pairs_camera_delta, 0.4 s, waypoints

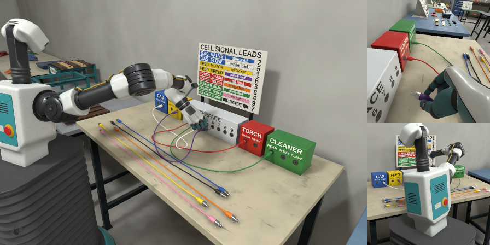R 99 27 1138, 43 69 58, 47 37 -80, 3, tips 16 33 125, 16 58 125, 7 45 62, -10 43 55, -22 42 51. Base. Camera 587, 1 -91 -42

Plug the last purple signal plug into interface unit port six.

position x=-2 y=-3 z=+2 rotation rx=-0.2 ry=+0.0 rz=-0.2 grip=-3 thumb thumb_x=+1 thumb_y=+12 thumb_z=-3 index index_x=+2 index_y=-12 index_z=-4 middle middle_x=+0 middle_y=+0 middle_z=+0 ring ring_x=+0 ring_y=+0 ring_z=+0 little little_x=+1 little_y=-1 little_z=+0 | base forward=+0 left=-1 turn_left=+0.0
